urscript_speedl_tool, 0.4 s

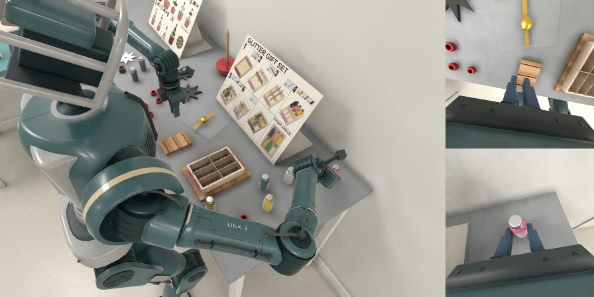R 367 829 564, 60 71 37, 52 0 -85, 29. L -172 738 771, 0 100 0, 51 0 -86, 14. Base. Camera 868, 0 78 63, 100 0 0

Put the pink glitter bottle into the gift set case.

speedl(in_tool([0.008, -0.005, -0.032, 0.00, -0.08, 0.00]), a=5) # right
rq_move(199) # right
speedl(in_tool([-0.003, 0.042, 0.002, -0.05, 0.05, 0.13]), a=5) # left
rq_move(130) # left
set_base([0.000, 0.000, 0.000])
